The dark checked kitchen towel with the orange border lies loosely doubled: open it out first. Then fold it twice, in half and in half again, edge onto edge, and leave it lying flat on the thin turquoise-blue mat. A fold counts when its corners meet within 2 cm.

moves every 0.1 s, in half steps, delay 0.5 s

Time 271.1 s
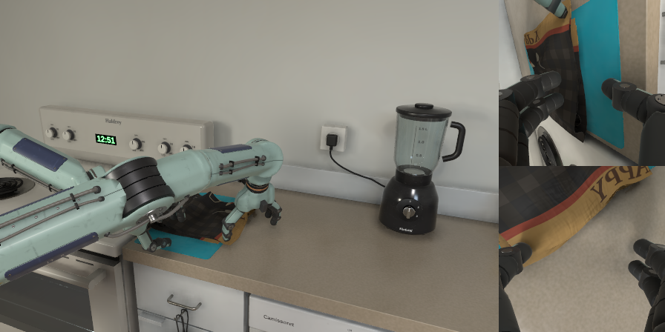C519 R502637505491589545585484550128t500424676i515575678m485575678e455568405 L450631487543566562470575441050t500537677i515465678m485464678e338561460

R492508509t500501500 L516506501
hold
hold
hold
hold
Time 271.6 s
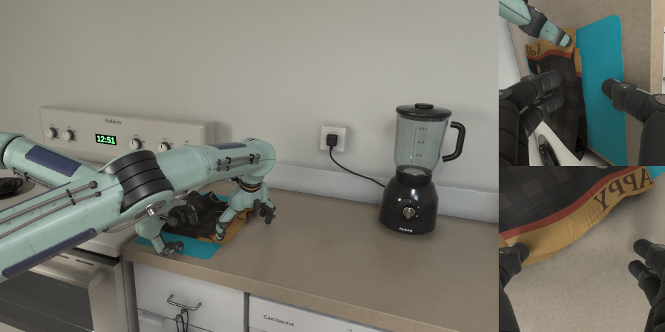C519 R498637506491589545585483550131t500422676i515575678m485575678e455566403 L459632486542566562470575441050t500537677i515465678m485464678e345566455

Rt500501501
hold
Rt500502501 L501502501
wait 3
R503498506t500502500 L499496516491490489500
R504490504 L496488529483480480500
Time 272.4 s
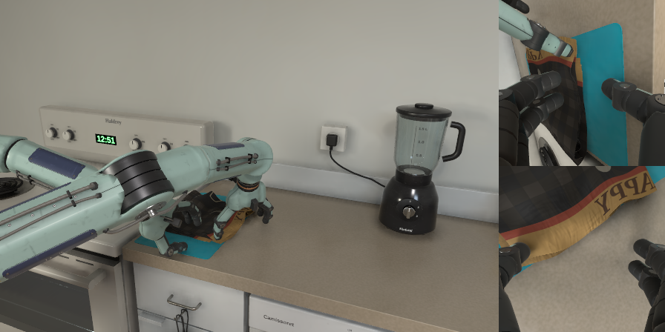C519 R497637507491589545585483550130t500423677i515575678m485575678e455566403 L460632485543566562470575441050t500537677i515465678m485464678e345566454

R511488502 L493482540476474473500e477494525
R516488501t500499500 L492482541473470467500e474496528
R517496499 L491488546471468466500
R513502501 L492494547470468467500
L491502549472468469500
L492512544473470470500
L493522540478474474500
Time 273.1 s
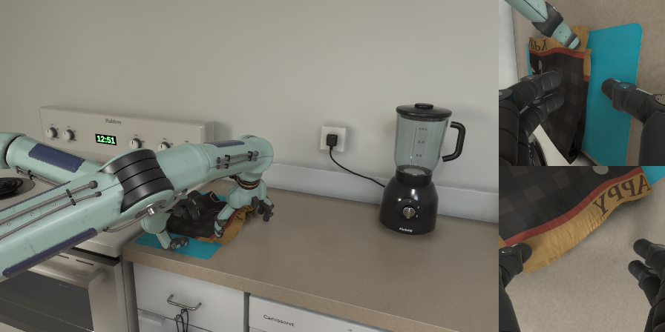C519 R498634507492589545585483550128t500425677i515575678m485575678e455566403 L459629491544567560491570429050t500537677i515465678m485464678e341566459

L495526536481478480500
L494526530485482484500
L497520524488486486500
L498514514491492492500
hold
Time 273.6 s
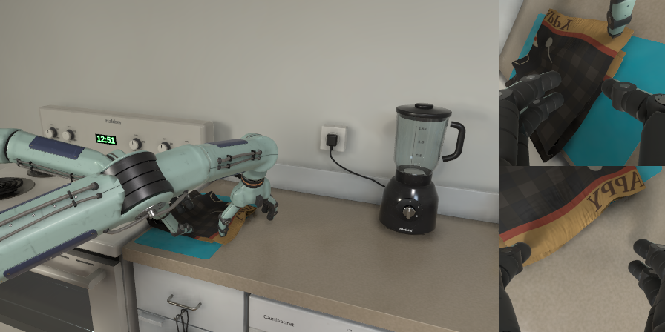C519 R500634506492589546585483549129t500423677i515575678m485575678e455567404 L457629502547569556530547417050t500537677i515465678m485464678e336568465

hold
hold
R504510501 L506510500
R508516500 L511518499
R510520498 L514524496
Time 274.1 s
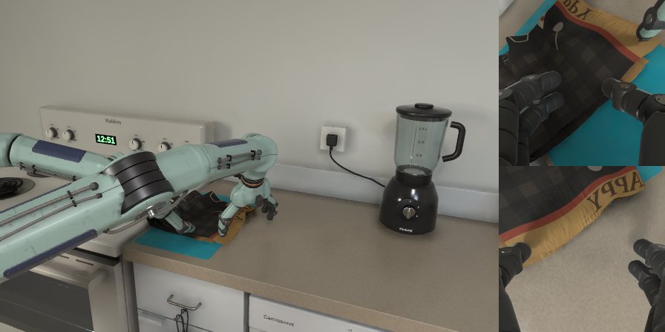C519 R500634506492589546585483549129t500423677i515575678m485575678e455566404 L456633508548569554546532417050t500537677i515465678m485464678e335571467

R510518498 L513522498
R508514500 L507518498
R507514501 L506514500
hold
Lt500502501
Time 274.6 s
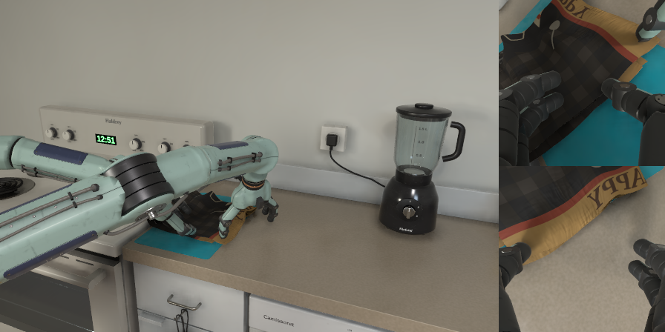C519 R501636506492589545585483550129t500423677i515575678m485575678e455568404 L457636507548569554546532417050t500537677i515465678m485464678e337573466

Lt500503501
R503512503 L502508504t500504501
hold
Lt500505501
L506510503
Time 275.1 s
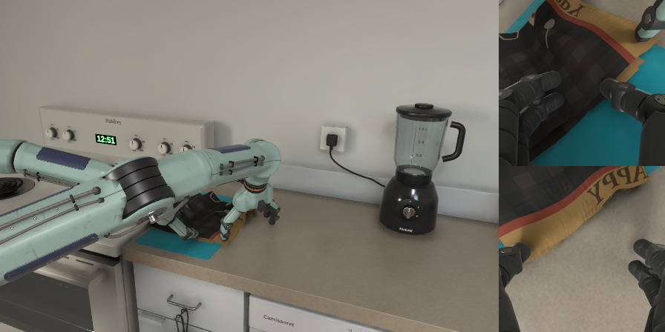C519 R502637505491589545586484549129t500423677i515575678m485575678e455569404 L458637506549569554546532417048t500534676i515465678m485464678e338574465

R504510504 L510510501t500505501
R503508503 L513510498
L514510496t500506502
R504510501 L515510495
R504510501t500499499 L517510496
L517510496
R503508503 L517510496t500506501
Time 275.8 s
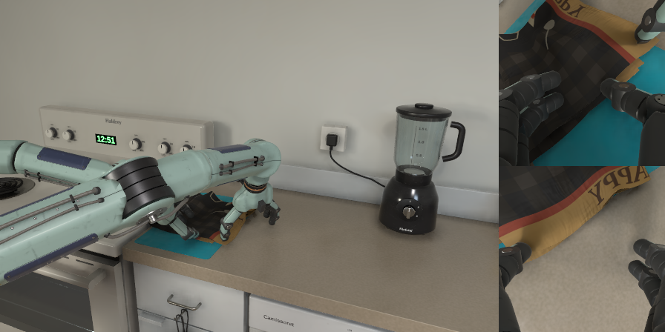C519 R502637505491589545586484549129t500424677i515575678m485575678e455569404 L459637506549569554546532417048t500535676i515465678m485464678e338574465

R503508503t500498500 L517510496
R503508500 L517510496
L515512495
L515512495t500506501
L514510496
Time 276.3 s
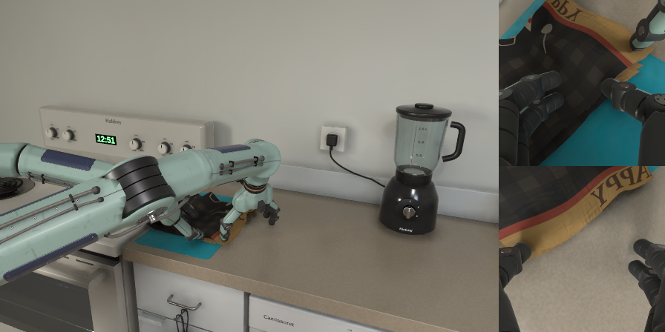C519 R502637505491589545585483549128t500424676i515575678m485575678e456568403 L462637505548569553546532417049t500536677i515465678m485464678e342576462

Rt500498500 L510510498t500507501
hold
Lt500508501
R502510504t500498500
hold
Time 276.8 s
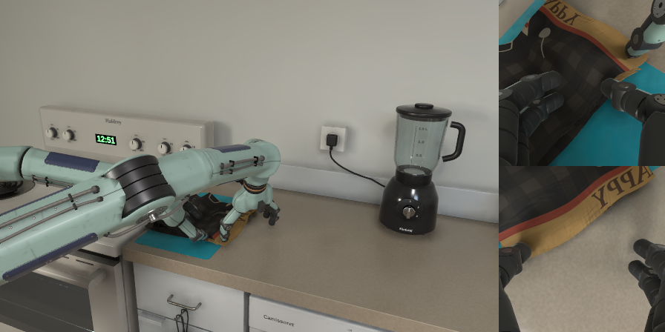C519 R502637504491589545585483550129t500424676i515575678m485575678e456568403 L465637504548569554546532417049t500536677i515465678m485464678e345578459

hold
L504504498
Rt500497500 L501494496
R502512504 L501484496
L503474497t500503500
L513472504t500497499
L524476509t500494499
L533488511
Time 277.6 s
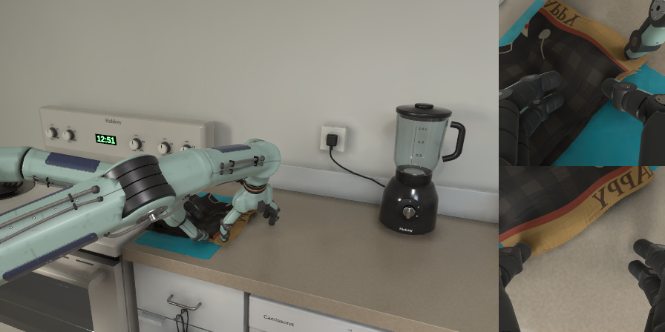C519 R502637504491589545585483550129t500424677i515575678m485575678e456568403 L466637504548569554546532417052t500539677i515465678m485464678e345577458

Rt500499499 L532496513
L520502510
Lt500499500
hold
hold
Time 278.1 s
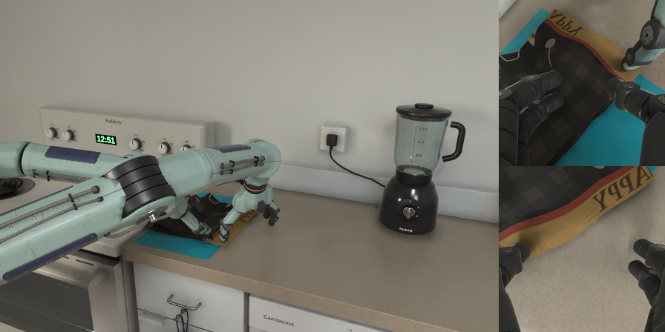C519 R501637504491589545585484550130t500423677i515575678m485575678e456568403 L469630503548569553546532417053t500539677i515465678m485464678e349577453

hold
hold
L504506504
Rt500500501
hold
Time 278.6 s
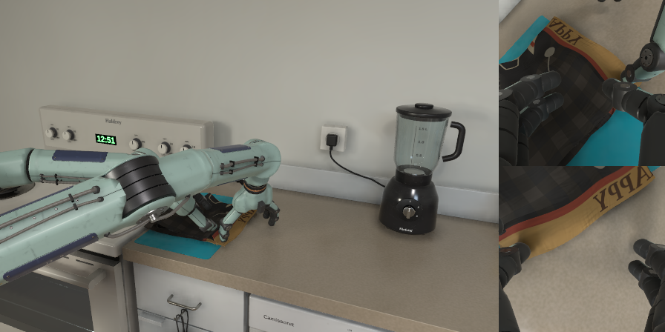C519 R501637504491589545585484550130t500423676i515575678m485575678e456568403 L472629505548569554546532417050t500537677i515465678m485464678e352580450

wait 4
Le498480496
hold
Le501476493
hold
Le501476490
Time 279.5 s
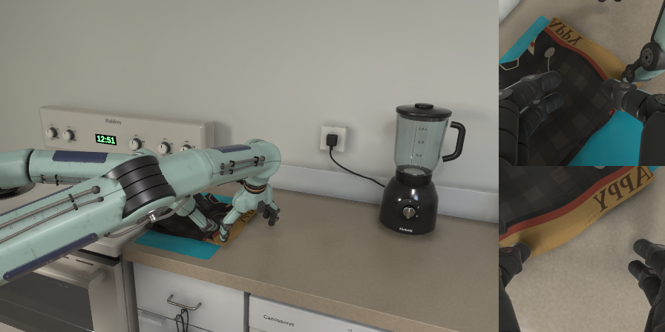C519 R501637504490589545585484550130t500423677i515575678m485575678e456568403 L472630505548569554546532417050t500537677i515465678m485464678e352580449

hold
Le502476489
hold
Le502476486
Rt500501500
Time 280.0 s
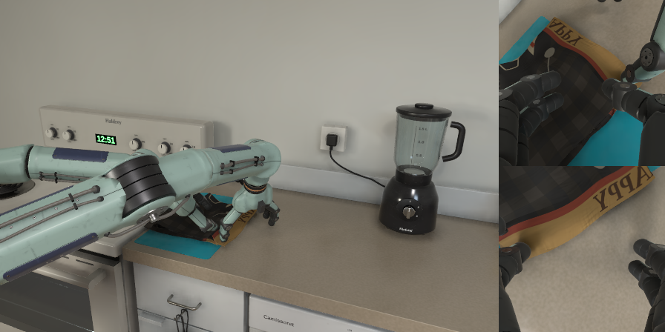C519 R501637504490589545585484550130t500423677i515575678m485575678e456568403 L472630505548569554546532417050t500537677i515465678m485464678e353576447

Le503478484
hold
Le503482484
hold
L504502504e505484483
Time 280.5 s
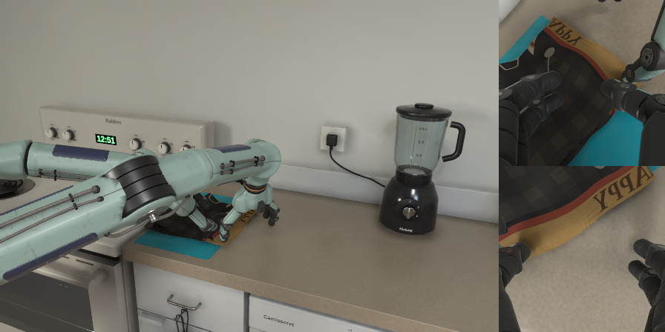C519 R501637504490589545585484550130t500423677i515575678m485575678e456568403 L472630505548569554546532417050t500537677i515465678m485464678e354573444

L510504507e509504484
L515506511e511526491
L519510512
L519508515
L516514512e518568471
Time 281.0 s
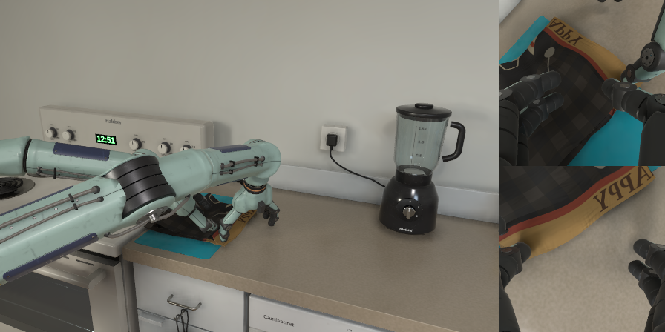C519 R501637504490589545585484550129t500423677i515575678m485575678e456568403 L472630505548569554546532417050t500537677i515465678m485464678e355571441

L511522512e517560475
L508526510
L506524508e496496507
L500522508e488460522
L495518509e480440528
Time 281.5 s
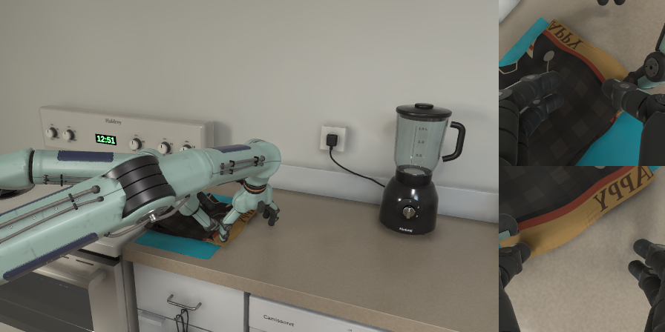C519 R501637504490589545585484550129t500423677i515575678m485575678e456568403 L474630506548569553546532417050t500537677i515465678m485464678e359582438

L486512509e476428529
L479508508e475426531
L474506511
L471506511
L468506511
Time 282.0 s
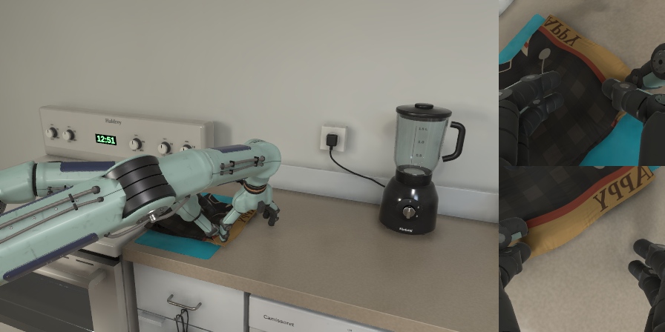C519 R501637504490589545585484550129t500423677i515575678m485575678e456568403 L474635508548569554546533417050t500537677i515465678m485464678e359584439

L467506513
L469506513
L475506510
Rt500501500 L485508508
L493510505
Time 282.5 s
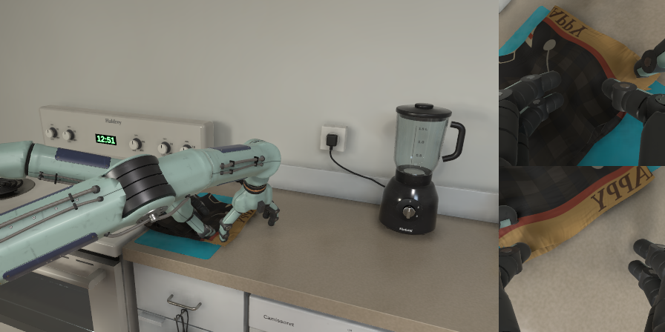C519 R501637504490589545585484550129t500423677i515575678m485575678e456568403 L468636509549569554546532417050t500537677i515465678m485464678e352569445

L500512503
Lt500499500
hold
hold
R504502504
